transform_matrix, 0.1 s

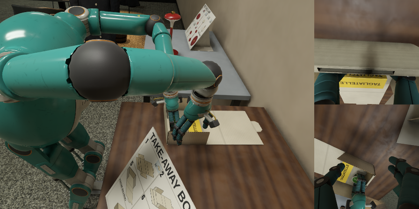R 544 -174 144, -1 9 -100, -83 -55 -4, 104, tips 0 -61 146, 12 60 147, -12 60 147. L 504 7 23, 20 1 -98, -6 100 0, 48, tips 0 35 145, 12 -29 147, -12 -31 146. Base. Camera 418 -649 637, 1 78 -63, 100 3 5
right matrix: 0.553 -0.833 -0.006 0.544 -0.829 -0.552 0.089 -0.174 -0.077 -0.044 -0.996 0.144; gripper: 0.104; thumb: 0.000 -0.061 0.146; index: 0.012 0.060 0.147; middle: -0.012 0.060 0.147
left matrix: -0.977 -0.063 0.202 0.504 -0.062 0.998 0.014 0.007 -0.203 0.001 -0.979 0.023; gripper: 0.048; thumb: 0.000 0.035 0.145; index: 0.012 -0.029 0.147; middle: -0.012 -0.031 0.146
base: 0.000 0.000 0.000

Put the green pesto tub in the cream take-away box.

right matrix: 0.554 -0.833 -0.006 0.544 -0.829 -0.552 0.089 -0.174 -0.077 -0.044 -0.996 0.144
left matrix: -0.977 -0.064 0.203 0.507 -0.062 0.998 0.015 0.007 -0.204 0.002 -0.979 0.043; gripper: 0.056; thumb: 0.000 0.042 0.145; index: 0.012 -0.038 0.147; middle: -0.012 -0.039 0.146
